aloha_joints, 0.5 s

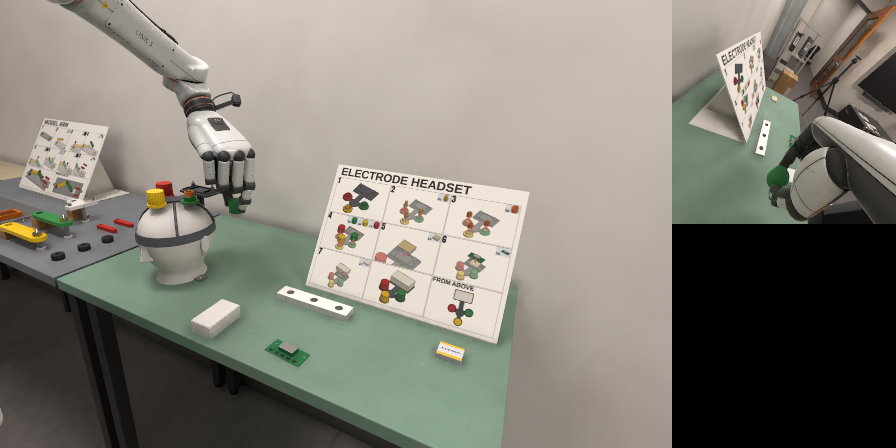R joints -14 41 74 -63 103 97, 680 22 957, 2 1 -100, -29 -96 -1, 15, tips 22 41 176, 22 91 178, 9 63 90, -14 59 81, -31 58 73. Torso joints 531. Base. Camera 81 -528 1210, 84 42 -36, 46 -89 4
[-0.237, 0.722, 1.292, -1.106, 1.793, 1.691, 0.11, 0.022, 0.041, 0.176, 0.022, 0.091, 0.178, 0.009, 0.063, 0.090, -0.014, 0.059, 0.081, -0.031, 0.058, 0.073, 0.531, 0.000, 0.000, 0.000]

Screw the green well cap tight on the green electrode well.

[-0.357, 0.715, 1.144, -1.192, 2.192, 1.655, 0.00, 0.023, 0.056, 0.172, 0.024, 0.076, 0.174, 0.009, 0.063, 0.089, -0.015, 0.061, 0.079, -0.030, 0.059, 0.072, 0.530, 0.000, 0.000, 0.000]
